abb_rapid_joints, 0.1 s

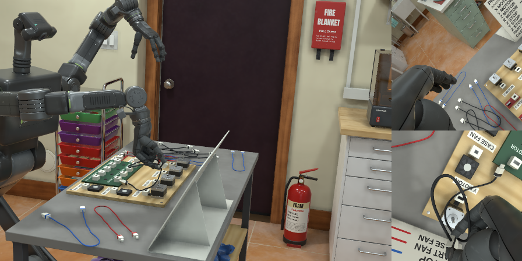R joints 104 11 -91 52 -92 80 37, 698 -78 984, 80 9 -59, -59 -1 -81, 5, tips 13 32 125, 15 60 126, 6 45 63, -11 43 56, -22 42 51. L joints 4 137 39 99 124 -76 35, 405 268 1261, 0 0 -100, -100 0 0, 96, tips 15 12 123, 21 -106 124, 4 -106 125, -13 -107 122, -28 -104 102. Torso joints 231. Base. Camera 1518 -1408 1498, -45 86 -25, 88 48 5
T_ROB_R: MoveAbsJ [104.0,10.7,-90.8,51.6,-92.0,80.4,37.1], vmax, fine, tool0;
T_ROB_R: g_MoveTo 5.4;
T_ROB_R: Set_thumb [12.9,32.1,124.6];
T_ROB_R: Set_index [15.5,59.9,125.6];
T_ROB_R: Set_middle [6.4,45.1,62.6];
T_ROB_R: Set_ring [-10.5,42.8,56.3];
T_ROB_R: Set_little [-21.9,41.8,51.3];
T_ROB_L: MoveAbsJ [4.0,136.6,39.1,98.9,123.5,-76.4,35.2], vmax, fine, tool0;
T_ROB_L: g_MoveTo 96.0;
T_ROB_L: Set_thumb [15.0,12.0,123.1];
T_ROB_L: Set_index [21.1,-105.6,124.2];
T_ROB_L: Set_middle [4.0,-106.2,125.3];
T_ROB_L: Set_ring [-12.6,-106.9,121.5];
T_ROB_L: Set_little [-28.2,-104.4,102.2];
Set_torso [230.9];
Set_base [0.0,0.0,0.0];

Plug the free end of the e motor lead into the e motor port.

T_ROB_R: MoveAbsJ [106.4,7.5,-96.3,57.6,-97.0,84.4,31.9], vmax, fine, tool0;
T_ROB_R: g_MoveTo 0.0;
T_ROB_R: Set_thumb [16.9,55.1,116.1];
T_ROB_R: Set_index [19.5,37.9,116.6];
T_ROB_R: Set_middle [6.3,44.3,63.0];
T_ROB_R: Set_ring [-10.6,42.5,56.1];
T_ROB_R: Set_little [-21.4,41.7,51.6];
Set_base [0.2,-0.2,0.0];
